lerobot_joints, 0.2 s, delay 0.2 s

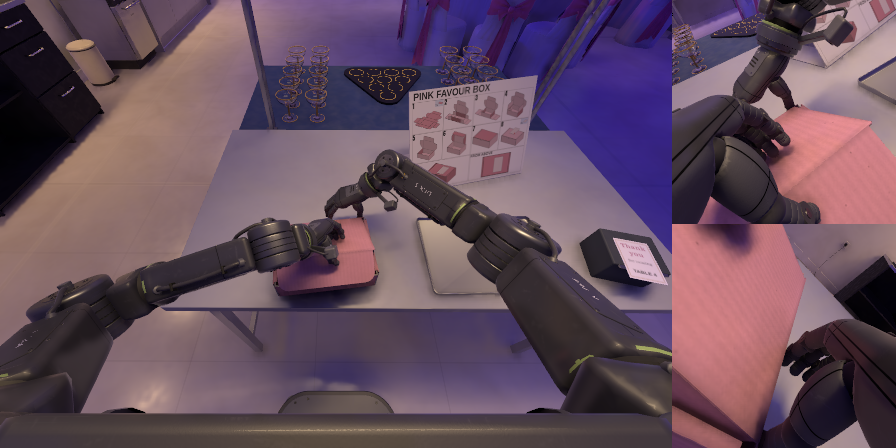R joints 59 16 -66 53 -84 64 111, 577 -23 843, 0 7 -100, -2 100 7, 63, tips 13 1 104, 18 77 106, 4 77 106, -10 77 102, -23 78 90. L joints 41 36 -67 125 23 -68 79, 434 -4 918, -3 -42 -91, -99 15 -4, 53, tips 13 -6 104, 18 -72 105, 2 -71 106, -11 -72 102, -23 -74 92. Torso joints 752. Base. Head 0 53. Camera 129 0 1414, 60 0 -80, 0 -100 0
{"right_j1.pos": 58.8, "right_j2.pos": 15.8, "right_j3.pos": -66.2, "right_j4.pos": 53.3, "right_j5.pos": -84.1, "right_j6.pos": 63.9, "right_j7.pos": 110.7, "right_grip.pos": 78, "right_thumb_x.pos": 12.9, "right_thumb_y.pos": 1.4, "right_thumb_z.pos": 104.4, "right_index_x.pos": 18.0, "right_index_y.pos": 76.9, "right_index_z.pos": 105.6, "right_middle_x.pos": 3.5, "right_middle_y.pos": 76.8, "right_middle_z.pos": 105.7, "right_ring_x.pos": -10.3, "right_ring_y.pos": 77.3, "right_ring_z.pos": 102.5, "right_little_x.pos": -22.7, "right_little_y.pos": 78.4, "right_little_z.pos": 90.5, "left_j1.pos": 41.5, "left_j2.pos": 36.3, "left_j3.pos": -67.4, "left_j4.pos": 125.2, "left_j5.pos": 23.3, "left_j6.pos": -68.0, "left_j7.pos": 78.9, "left_grip.pos": 65, "left_thumb_x.pos": 13.0, "left_thumb_y.pos": -6.3, "left_thumb_z.pos": 104.3, "left_index_x.pos": 17.5, "left_index_y.pos": -72.1, "left_index_z.pos": 105.4, "left_middle_x.pos": 1.6, "left_middle_y.pos": -71.3, "left_middle_z.pos": 105.7, "left_ring_x.pos": -10.8, "left_ring_y.pos": -72.2, "left_ring_z.pos": 102.1, "left_little_x.pos": -22.7, "left_little_y.pos": -74.0, "left_little_z.pos": 92.0, "t1.pos": 752.5, "forward.pos": 0.0, "left.pos": 0.0, "turn_left.pos": 0.0, "pan.pos": 0.0, "tilt.pos": 52.9}

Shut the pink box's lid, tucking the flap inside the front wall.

{"right_j1.pos": 58.8, "right_j2.pos": 15.7, "right_j3.pos": -66.2, "right_j4.pos": 53.1, "right_j5.pos": -84.1, "right_j6.pos": 63.9, "right_j7.pos": 110.6, "right_grip.pos": 78, "right_thumb_x.pos": 13.4, "right_thumb_y.pos": 0.8, "right_thumb_z.pos": 104.3, "right_index_x.pos": 18.0, "right_index_y.pos": 77.0, "right_index_z.pos": 105.5, "right_middle_x.pos": 3.6, "right_middle_y.pos": 76.9, "right_middle_z.pos": 105.7, "right_ring_x.pos": -10.2, "right_ring_y.pos": 77.4, "right_ring_z.pos": 102.5, "right_little_x.pos": -22.7, "right_little_y.pos": 78.5, "right_little_z.pos": 90.5, "left_j1.pos": 33.7, "left_j2.pos": 39.3, "left_j3.pos": -67.8, "left_j4.pos": 128.4, "left_j5.pos": 4.8, "left_j6.pos": -59.1, "left_j7.pos": 80.5, "left_grip.pos": 65, "left_thumb_x.pos": 12.3, "left_thumb_y.pos": -6.5, "left_thumb_z.pos": 104.2, "left_index_x.pos": 17.9, "left_index_y.pos": -72.7, "left_index_z.pos": 104.9, "left_middle_x.pos": 3.6, "left_middle_y.pos": -72.3, "left_middle_z.pos": 104.7, "left_ring_x.pos": -10.4, "left_ring_y.pos": -71.9, "left_ring_z.pos": 102.2, "left_little_x.pos": -22.7, "left_little_y.pos": -74.0, "left_little_z.pos": 92.0, "t1.pos": 752.6, "forward.pos": 0.0, "left.pos": 0.1, "turn_left.pos": 0.0, "pan.pos": 0.1, "tilt.pos": 52.9}
